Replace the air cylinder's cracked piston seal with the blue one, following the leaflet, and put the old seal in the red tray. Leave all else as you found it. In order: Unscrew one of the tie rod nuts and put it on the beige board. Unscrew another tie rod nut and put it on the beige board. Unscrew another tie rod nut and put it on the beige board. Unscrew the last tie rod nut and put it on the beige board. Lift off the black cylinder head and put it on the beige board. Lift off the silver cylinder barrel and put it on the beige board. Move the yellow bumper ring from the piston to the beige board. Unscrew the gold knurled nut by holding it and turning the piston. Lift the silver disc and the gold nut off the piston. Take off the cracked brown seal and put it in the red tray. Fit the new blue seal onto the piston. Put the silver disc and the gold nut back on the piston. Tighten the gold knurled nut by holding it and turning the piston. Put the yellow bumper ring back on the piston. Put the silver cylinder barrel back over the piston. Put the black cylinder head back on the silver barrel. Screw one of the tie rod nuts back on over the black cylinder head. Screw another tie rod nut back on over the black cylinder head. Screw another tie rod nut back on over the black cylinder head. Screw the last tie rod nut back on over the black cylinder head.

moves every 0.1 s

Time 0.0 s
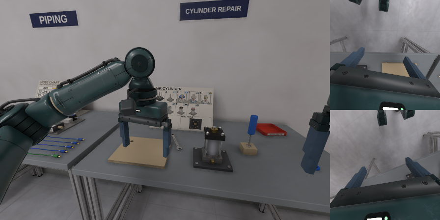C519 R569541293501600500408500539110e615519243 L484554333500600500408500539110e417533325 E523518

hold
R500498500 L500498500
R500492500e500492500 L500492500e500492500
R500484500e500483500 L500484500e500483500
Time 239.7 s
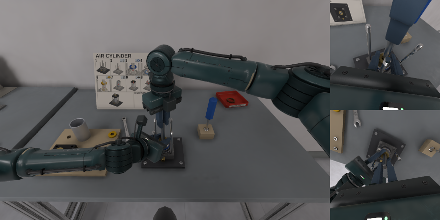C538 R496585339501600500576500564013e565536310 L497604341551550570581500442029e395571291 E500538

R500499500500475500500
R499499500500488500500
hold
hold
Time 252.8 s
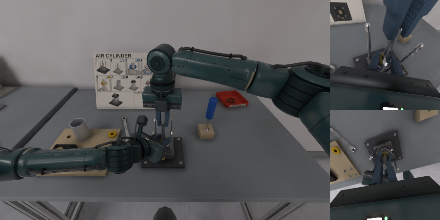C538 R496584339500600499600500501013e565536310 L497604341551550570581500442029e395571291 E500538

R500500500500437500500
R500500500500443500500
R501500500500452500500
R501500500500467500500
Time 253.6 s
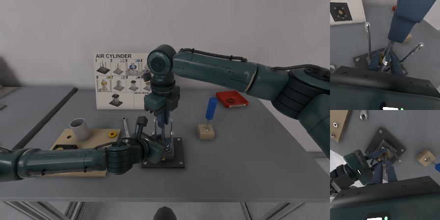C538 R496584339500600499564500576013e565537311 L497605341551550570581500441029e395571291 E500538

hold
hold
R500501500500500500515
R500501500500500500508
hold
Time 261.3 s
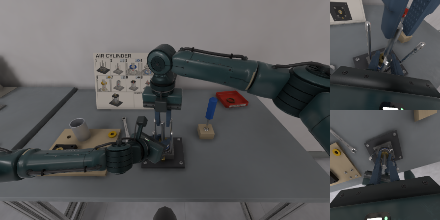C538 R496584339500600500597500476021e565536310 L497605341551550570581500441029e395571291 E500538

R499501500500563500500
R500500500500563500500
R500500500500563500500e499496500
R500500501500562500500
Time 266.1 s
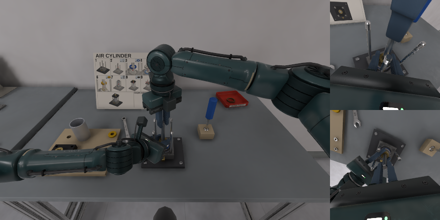C538 R496584339500600499577500564014e565536310 L497605341551550570581500442029e395571291 E500538

R500500500500474500500
R500500500500486500500
R500500500
hold
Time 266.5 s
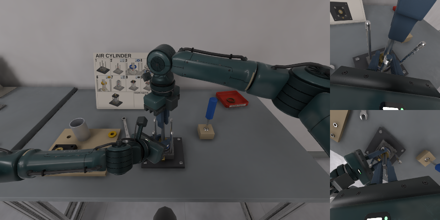C538 R496584339500600500565500576013e565536310 L497605341551550570581500442029e395571291 E500538

hold
L500504500
L500507500500501500500
L500508500500506501500
L500508499499513501500
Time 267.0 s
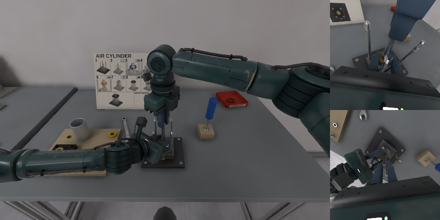C538 R496584339500600500565500576013e565536311 L497605341555549568578500437029e394571290 E500538

L500508499498516501500
L500508499499516501500
L500507499499516501500
L500507499499516501500
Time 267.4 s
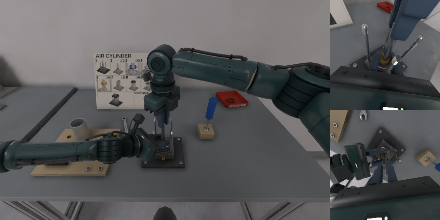C538 R496584339500600500565500576013e565536311 L497605341569549554562500421029e390563290 E500538

L500507500499511501500
hold
hold
hold
L499504501
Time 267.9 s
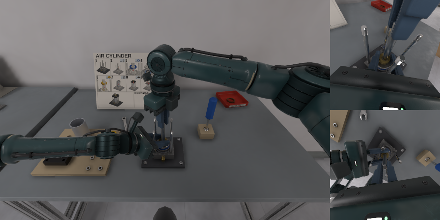C538 R496584339500600500565500576013e565536311 L497605341572549549557500418029e389559291 E500538

R500500501500499500515 L499502501499500502515
L499501501499500502513
L500501500499500501500
hold
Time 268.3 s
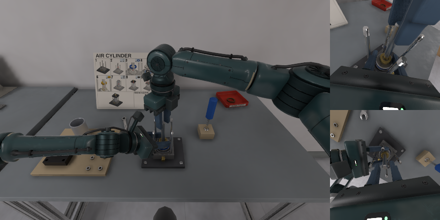C538 R496584339500600500564500577028e565536310 L497605341571550549557500418042e389558291 E500538

L501501499
hold
R500498500 L499500499
R500489499 L492499494
R500477499500501500500 L483497488
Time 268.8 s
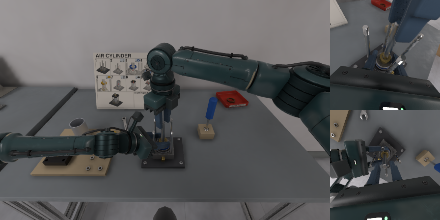C538 R496583339501600500564500577028e565535310 L496605340571550549557500418042e388557290 E500538

R505466498500502500500 L475495484
R514462497500505500500 L471494483500500500504
R531470495500512500500e527485493 L468495486500497500500
R545483493500519500500e541490489 L466497493500493500503
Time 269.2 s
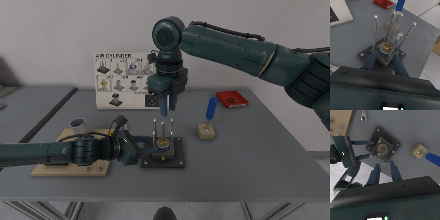C538 R502569337500600500571500571028e570529309 L484603333570550550558500419046e378554281 E500538

R553491491499523500500 L461500509500486500500
R554493491499524500500 L457503525500480500500
R555493490499525500500 L452506533500476500500
R556494489500524500500e546500475 L450506534500475500505
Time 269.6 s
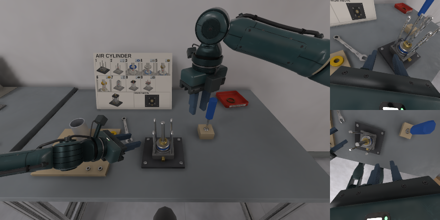C538 R524565333500600499590500543028e590528301 L467604341555550566577500436045e372556271 E500538

R556494489500524500500e543498472 L449507534500475500500
R556494490500524499500e541499469 L449507533500475500503
R556495490499525499500 L455507528500478500500
R553496490499524500500 L465505522500482500500
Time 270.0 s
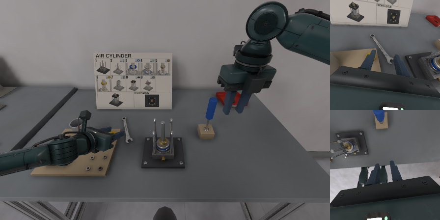C538 R548563329500600500600500509028e608528288 L446607354530551581594499466051e371558268 E500538

R546497492499520500500 L477502515501488500500
R538498494500516499500 L486501510500492500500
R526499496500511499500 L493500505
R516500498500506500500 L498499503
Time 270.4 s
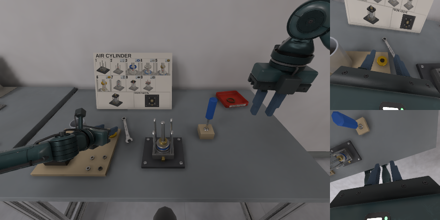C538 R564562326500600500599500485028e617530278 L439607359519550584598499478051e372559268 E500538

R508501499 L499500501
hold
R500500500
hold
hold
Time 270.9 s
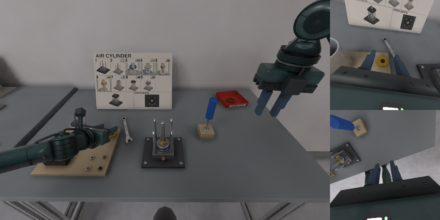C538 R566562326500600499599500483028e618531277 L439607359519550584598499478051e372559268 E500538

L500508502
L500515504
L501520504
L501520503
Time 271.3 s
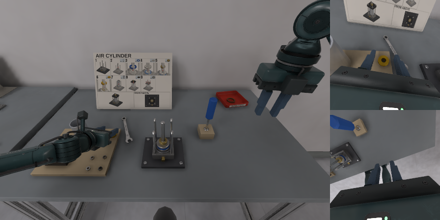C538 R566562326500600499599500483028e618531277 L439612361519550584598500478051e373562269 E500538

R500500500500501500500 L501517502
L501512502
L502506502
hold
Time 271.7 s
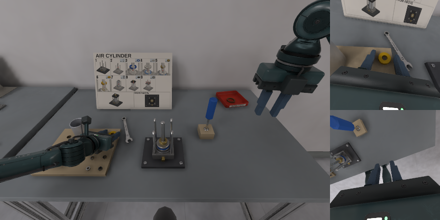C538 R566562326500600499598500482028e618531277 L440618362519550584598500478051e375564270 E500538

L500501501
L500501501500500500460
L500501501500500500460
L501501500500500500460
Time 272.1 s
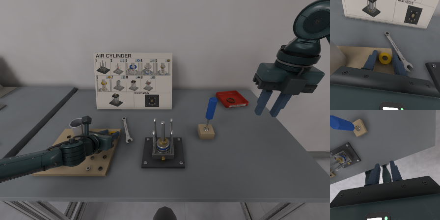C538 R566562326500600500598500482028e618531277 L439618362519550584598500478039e375565271 E500538

L502500500500500500461
hold
hold
hold
hold
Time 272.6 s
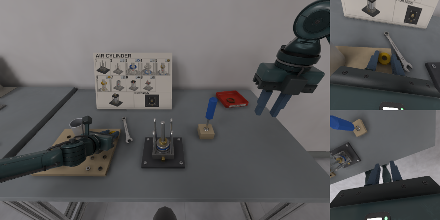C538 R566562326500600499598500482028e618531277 L440618362519550584598500479034e375565271 E500538

L500488500
L502474499500501500500
L511458496500504500500
L523451491500507500500
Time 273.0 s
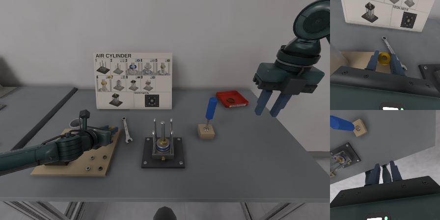C538 R566562326500600499598500482028e618531277 L442608361521550584597500476034e373560270 E500538

L534453488500510500500
L542461486500512500500
L545464485500514500500
L545462484500514500500
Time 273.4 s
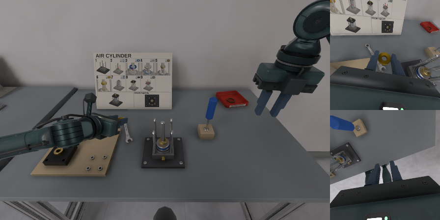C538 R566562326500600499598500482028e618531277 L457591355534550580592500461034e374554275 E500538

L545462483500514500500
L545464483500514500500
L544470483500514500500
L544475484500514500500
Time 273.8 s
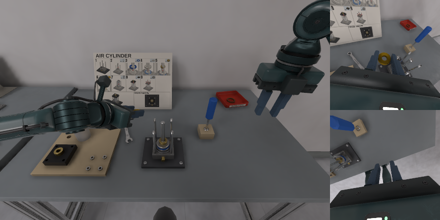C538 R566562326500600499598500482028e618531277 L476576348549550571582500443034e379548283 E500538

L545484485500513500500
L544492486500511500500
L536502487500509499500
L526510490500506499500
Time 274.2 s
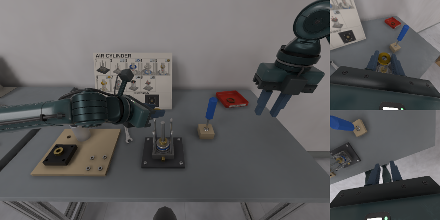C538 R566562326500600499598500482028e617531277 L493572342560550562572500431034e387547292 E500538

L514514495500504500500
L505514499
L500509501
L500505500
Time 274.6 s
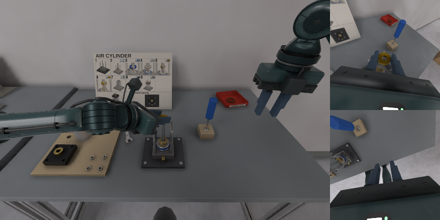C538 R566562326500600499598500482028e618531277 L497577341562550560570500428034e389550293 E500538

hold
hold
hold
L499503499
L499507499
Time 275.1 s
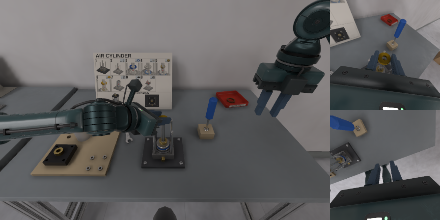C538 R566562326500600499598500482028e618531277 L497578341562550560570500428034e389550293 E500538

L499509499
L499508499
L500505499
L500502500
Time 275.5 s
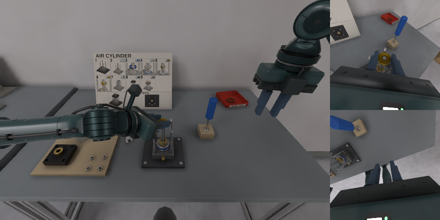C538 R566562326500600499598500482028e618531277 L497581340562550560570500428034e389552292 E500538

hold
hold
hold
L500509500
L500519501
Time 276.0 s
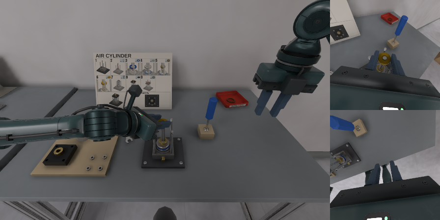C538 R566562326500600499598500482028e618531277 L497582340562550560570500428034e389553292 E500538

L500528501
L500531501
L500532500
L500530499
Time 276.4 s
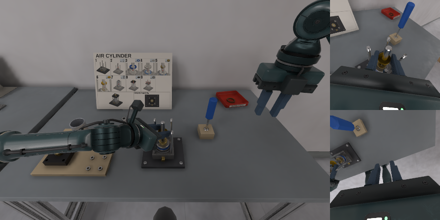C538 R566562326500600499598500482028e618531277 L497594341562550560570500428034e390561291 E500538

L500522499
L501515499
L501509500
L500507500
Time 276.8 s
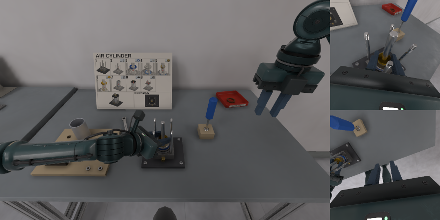C538 R566562326500600499598500482028e618531277 L497602340562550560570500428034e391565290 E500538

L500504500
hold
hold
L500500500500500500500
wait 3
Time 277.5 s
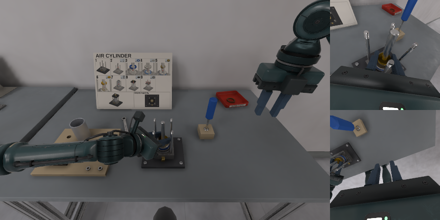C538 R566562326500600499598500482028e618531277 L497602340562550560570500428034e390566290 E500538

L500500500500500500514
L500500500500500500513
hold
hold
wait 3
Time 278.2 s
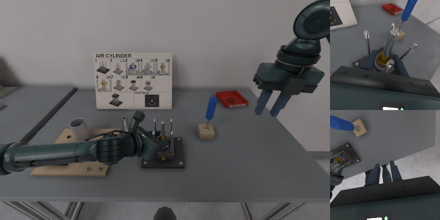C538 R566562326500600499598500482028e618531277 L497602340562550560570500428047e390566289 E500538

L493499493
L485497485
L477494478
L472492475499499500505
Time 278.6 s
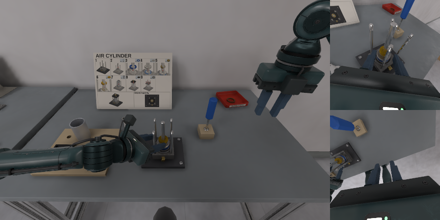C538 R566562326500600499598500482028e618531277 L490600334562550561570500428047e385564285 E500538

L466490479497497503500
L461489488494495505500
L453488503490490509500
L446488515485486512506
